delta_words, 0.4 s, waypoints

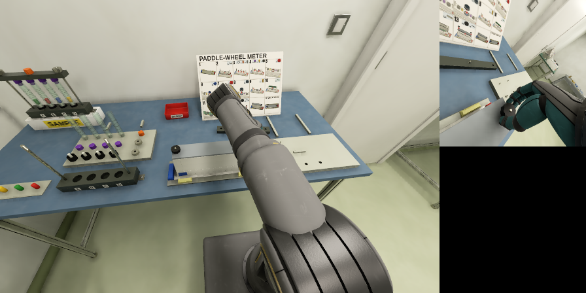R 98 391 388, 0 100 -1, 89 0 46, 24, tips 13 21 105, 20 58 106, 5 58 105. Base. Head -7 47. Camera 529, 0 73 68, 100 0 0

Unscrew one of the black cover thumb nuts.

R up 2 near 1 ccw 59 close 17t501520493i499490497m500489496 B500501501 E503500
